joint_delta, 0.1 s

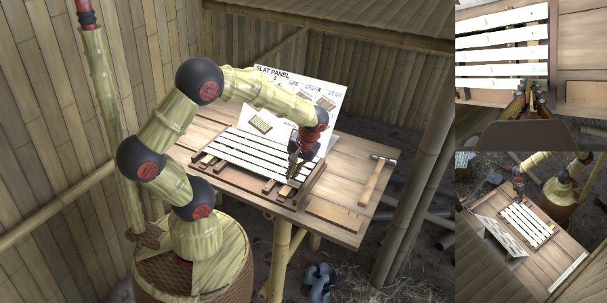R joints 30 -32 67 91 18 56 -40, 415 -140 866, 12 22 -97, 0 -98 -22, 2. Torso joints 63. Base. Camera -522 -485 1713, 66 44 -61, 54 -84 -2

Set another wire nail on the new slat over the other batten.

R520518506490533516463498 B500500500
